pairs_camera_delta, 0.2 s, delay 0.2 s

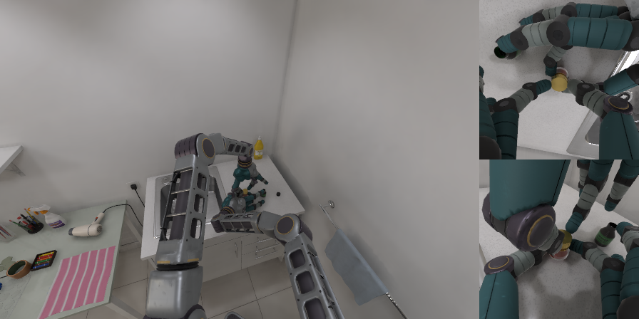R 34 237 1307, 40 -29 87, 91 11 -39, 33, tips 0 -32 231, 37 124 232, 0 30 233, -37 129 229. L 39 201 1281, 3 74 67, -85 37 -38, 32, tips 0 32 231, 37 -151 218, 0 -28 233, -37 -149 218. Camera 1056, 0 -76 -65

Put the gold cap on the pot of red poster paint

R: position x=+0 y=+0 z=+0 rotation rx=+0.4 ry=-0.6 rz=+0.5 grip=-15 thumb thumb_x=+0 thumb_y=+22 thumb_z=-8 index index_x=+0 index_y=+0 index_z=+0 middle middle_x=+0 middle_y=-35 middle_z=-14 ring ring_x=+0 ring_y=-4 ring_z=+2 | L: position x=+1 y=+1 z=+1 rotation rx=-0.1 ry=-0.1 rz=-0.1 grip=+22 thumb thumb_x=+0 thumb_y=+11 thumb_z=+0 index index_x=+0 index_y=-10 index_z=-8 middle middle_x=+0 middle_y=-12 middle_z=+1 ring ring_x=+0 ring_y=-11 ring_z=-8
